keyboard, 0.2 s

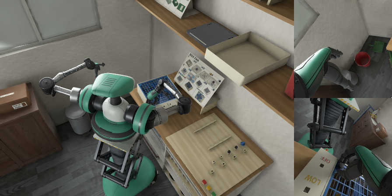R 37 1364 1158, 0 100 1, -91 1 -41, 26, tips 14 26 124, 24 66 126, 6 66 126, -10 42 58, -22 41 53. L -426 1175 1338, 0 100 0, 0 0 -100, 96, tips 15 12 123, 21 -106 124, 4 -106 125, -13 -107 122, -28 -104 102. Base. Camera 2271, 0 74 67, 100 1 0

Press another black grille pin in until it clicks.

R> middle 1 0 0 ring 0 -2 4 little 0 -1 2
